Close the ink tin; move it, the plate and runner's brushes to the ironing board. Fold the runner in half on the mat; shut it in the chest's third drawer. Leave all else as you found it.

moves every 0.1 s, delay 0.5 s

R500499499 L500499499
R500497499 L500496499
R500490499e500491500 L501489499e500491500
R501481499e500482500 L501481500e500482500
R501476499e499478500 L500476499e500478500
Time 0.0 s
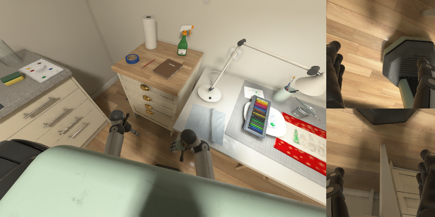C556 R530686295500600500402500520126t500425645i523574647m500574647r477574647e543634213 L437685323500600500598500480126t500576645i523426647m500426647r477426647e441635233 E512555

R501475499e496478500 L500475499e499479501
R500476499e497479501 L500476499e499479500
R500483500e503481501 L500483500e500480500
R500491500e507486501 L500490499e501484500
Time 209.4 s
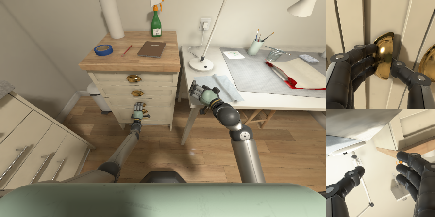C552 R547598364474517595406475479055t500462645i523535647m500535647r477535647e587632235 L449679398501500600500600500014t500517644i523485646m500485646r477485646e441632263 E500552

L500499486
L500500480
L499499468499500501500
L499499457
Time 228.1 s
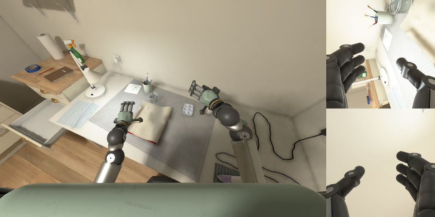C552 R547598364474517595406474479055t500462645i523535647m500535647r477535647e586632235 L448631351499534594500594466055t500537644i523464646m500464646r477465647e430633211 E500552

hold
hold
R496504501497501500500 L501502498498498497500
R493511503494502501500 L504505498495497494500
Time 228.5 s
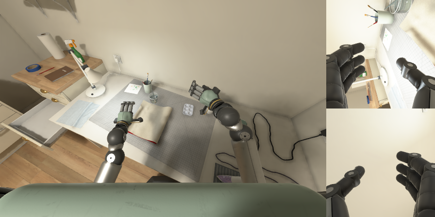C552 R548598364474517595406475479055t500462645i523535647m500535647r477535647e588632236 L449631351499534594500594466055t500537644i523464646m500464646r477465647e431633212 E500552

R490518506490502501500 L508508499492495491500
R487523509488503501500 L510510499490493488500
R486525510487504502500 L511511498490492487500
R485525508486504502500 L510511498490492487500
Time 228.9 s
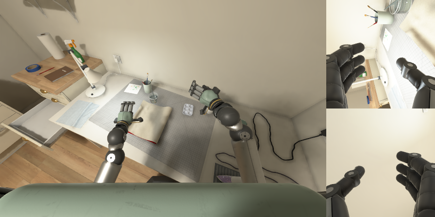C552 R547598364474517595406475479055t500462645i523535647m500535647r477535647e587632236 L449631351499534594500594466055t500537644i523464646m500464646r477465647e431633211 E500552

R484524508486503502500 L511511498489492487500
R485524509486503502500 L511511498489493487500
R485525510486503501500 L511511498489493487500e517501520
R485525509486504501500 L509511498489492487500e506502525
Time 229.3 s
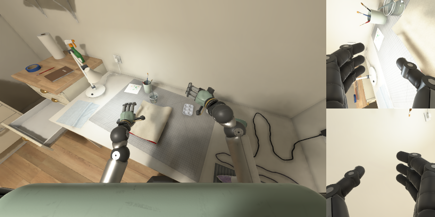C552 R544606367477530593405471486055t500462645i523535647m500535647r477535647e584633241 L452635351498544590515589456055t500537644i523464646m500464646r477465647e440635214 E500552

R485525509486504501500 L509511498489492487500e505502525
R485525509486503502500 L509511497489492487500e501502525
R485525509486503502500 L510511497489493487500e494502526
R485525508486504502500 L509511497489493488500
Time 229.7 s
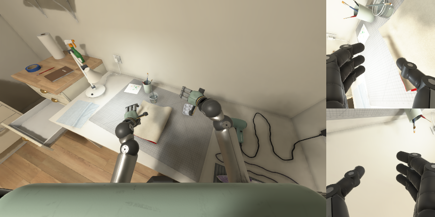C552 R538617371481547586406466497055t500462645i523535647m500535647r477535647e576634249 L457640350498558581537576447055t500537644i523464646m500464646r477465647e453635220 E500552

R485524508487504501500 L509511496489492487500
R486525507487503501500 L511510496489492487500
R487525506486503501500 L514512495488493490500e464500536
R485525505485502500500 L516514494487492493500e433496550
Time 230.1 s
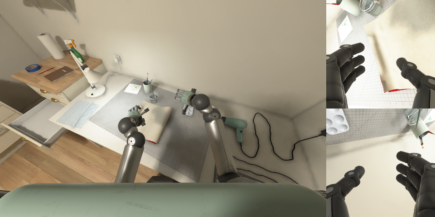C552 R531630375484564575407465510055t500462645i523535647m500535647r477535647e566633258 L462645349503570571557557441055t500537644i523464646m500464646r477465647e455636229 E500552

R485524504485501498500 L515517491486491497500e423486558
R486523503485500496500 L514519488485491500500e440481551
R487523502486500496500 L515519485484492501500e470484535
R487524501485500497500 L519518483483492501500e495492520
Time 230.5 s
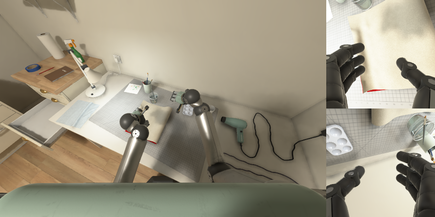C552 R526641379486578561408467522055t500462645i523535647m500535647r477535647e558631266 L467650347510580560573535441055t500537644i523464646m500464646r477465647e454636239 E500552

R487525500485500497500 L520518482483491501500e510498510
R486525500485500497500 L520519482484491500500e519501506
R486525501485500496500 L519519483484492500500e523501507
R486524501485499496500 L519519483484492501500e526502505
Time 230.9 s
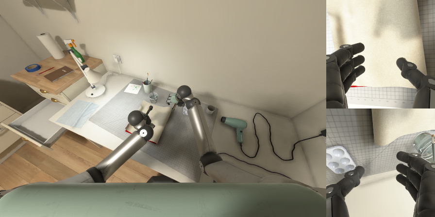C552 R520653380490590542408476530055t500462645i523535647m500535647r477535647e551627274 L474658343508589544582520446055t500537644i523464646m500464646r477465647e426631260 E500552

R489520500487499497500 L516515485487493501500e524503499
R491515499491500498500 L512511489490495500500
R496507498495500499500 L507506493494497500500
R499502498
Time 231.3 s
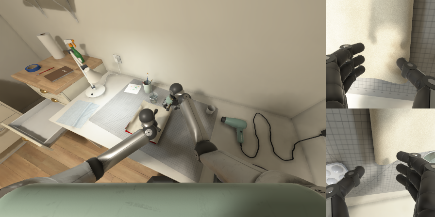C552 R514665381495598521407488535055t500462645i523535647m500535647r477535647e545620285 L481667336502598522589508455055t500537644i523464646m500464646r477465647e426629267 E500552

R500499499
hold
hold
hold
